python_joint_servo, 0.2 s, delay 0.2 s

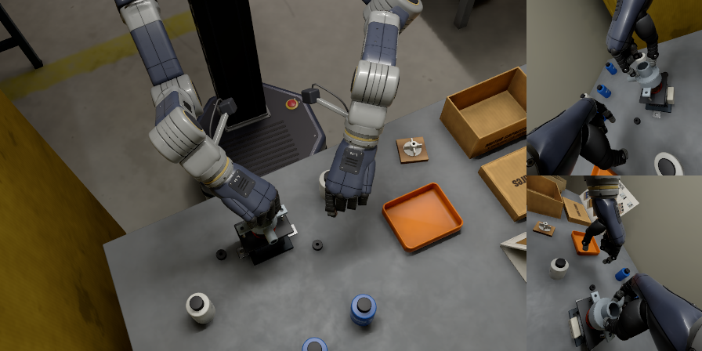R joints -2 66 4 62 21 -98 -35, 649 -122 158, 0 0 -100, 74 68 0, 14, tips 15 25 125, 15 64 125, 6 44 68, -9 40 60, -21 39 54. L joints 10 78 -53 51 63 -73 -10, 671 26 139, 0 -1 -100, -74 67 0, 34, tips 15 -13 124, 15 -80 125, 7 -43 74, -10 -40 66, -21 -39 59. Torso joints 530. Base. Camera 1059 -171 1027, -48 8 -87, 34 93 -10
right.servo_j([-0.034, 1.147, 0.067, 1.079, 0.368, -1.715, -0.604])
right.gripper.move(0.014)
right.move_thumb(0.015, 0.025, 0.125)
right.move_index(0.015, 0.064, 0.125)
right.move_middle(0.006, 0.044, 0.068)
right.move_ring(-0.009, 0.040, 0.060)
right.move_little(-0.021, 0.039, 0.054)
left.servo_j([0.170, 1.365, -0.922, 0.897, 1.094, -1.273, -0.179])
left.gripper.move(0.034)
left.move_thumb(0.015, -0.013, 0.124)
left.move_index(0.015, -0.080, 0.125)
left.move_middle(0.007, -0.043, 0.074)
left.move_ring(-0.010, -0.040, 0.066)
left.move_little(-0.021, -0.039, 0.059)
torso.move(0.530)
base.move(0.000, 0.000, 0.000)

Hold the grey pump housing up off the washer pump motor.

right.servo_j([-0.035, 1.153, 0.067, 1.084, 0.368, -1.724, -0.598])
right.gripper.move(0.000)
right.move_thumb(0.017, 0.047, 0.118)
right.move_index(0.018, 0.045, 0.118)
right.move_middle(0.006, 0.044, 0.063)
right.move_ring(-0.009, 0.041, 0.057)
right.move_little(-0.021, 0.041, 0.051)
base.move(0.000, 0.000, -0.001)
